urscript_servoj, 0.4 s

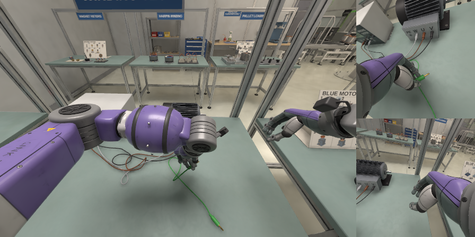R joints 124 90 -97 134 66 -62 78, 434 -278 242, 13 35 -93, 94 -34 0, 23, tips 15 28 124, 24 66 125, 6 66 125, -10 40 66. L joints 99 15 -92 111 63 -101 135, 394 -33 99, -22 -22 -95, -74 -60 31, 6, tips 15 -38 124, 24 -60 125, 6 -58 125, -10 -43 56. Torso joints 472. Base. Camera 152 4 522, 78 4 -63, 5 -100 0
servoj([2.1684, 1.5640, -1.7003, 2.3408, 1.1509, -1.0812, 1.3680]) # right
rq_move(194) # right
set_thumb([0.015, 0.028, 0.124]) # right
set_index([0.024, 0.066, 0.125]) # right
set_middle([0.006, 0.066, 0.125]) # right
set_ring([-0.010, 0.040, 0.066]) # right
servoj([1.7351, 0.2689, -1.6106, 1.9393, 1.1046, -1.7711, 2.3487]) # left
rq_move(238) # left
set_thumb([0.015, -0.038, 0.124]) # left
set_index([0.024, -0.060, 0.125]) # left
set_middle([0.006, -0.058, 0.125]) # left
set_ring([-0.010, -0.043, 0.056]) # left
set_torso([0.472])
set_base([0.000, 0.000, 0.0000])

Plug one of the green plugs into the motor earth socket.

servoj([2.1677, 1.5637, -1.7010, 2.3402, 1.1500, -1.0803, 1.3680]) # right
servoj([1.6720, 0.3745, -1.5042, 1.8017, 1.1953, -1.7875, 2.5810]) # left
rq_move(255) # left
set_thumb([0.016, -0.050, 0.120]) # left
set_index([0.023, -0.053, 0.123]) # left
set_middle([0.006, -0.052, 0.122]) # left
